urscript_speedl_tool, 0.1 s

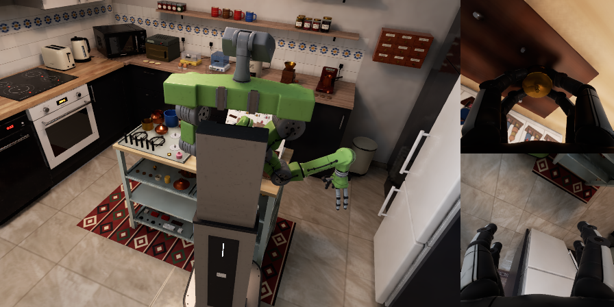R 592 985 1068, 10 99 1, -10 0 99, 126, tips 18 -74 147, 18 74 147, -18 74 147, -18 -74 147. L 138 1066 1464, 0 100 0, -97 0 -25, 29, tips 19 22 146, 18 -23 146, -18 -22 145, -18 23 146. Base. Camera 1109, 3 58 82, 100 -6 0

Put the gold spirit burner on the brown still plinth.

speedl(in_tool([0.000, 0.000, 0.000, 0.00, 0.00, 0.00]), a=5) # right
rq_move(0) # right
set_thumb([0.000, 0.000, 0.000]) # right
set_index([0.000, 0.000, 0.000]) # right
set_middle([0.000, 0.000, 0.000]) # right
set_ring([0.000, 0.000, 0.000]) # right
speedl(in_tool([-0.002, 0.003, 0.019, 0.00, 0.00, 0.00]), a=5) # left
rq_move(225) # left
set_thumb([0.000, 0.000, 0.000]) # left
set_index([0.000, 0.000, 0.000]) # left
set_middle([0.000, 0.000, 0.000]) # left
set_ring([0.000, 0.000, 0.000]) # left
set_base([0.000, 0.000, 0.00])
